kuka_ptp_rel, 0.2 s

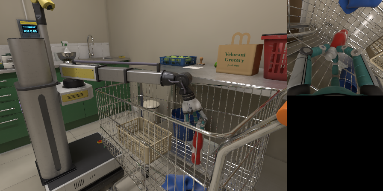R joints 70 186 186 0 -71 -163, 350 -840 709, 11 -30 -95, -2 95 -31, 21, tips 0 -24 145, 10 6 145, -17 11 146. Torso joints 463. Camera -302 -1211 1112, 61 73 -31, 76 -65 -3

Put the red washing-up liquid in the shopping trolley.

GRIP(18.1)
SET_torso({t1 -4.1})
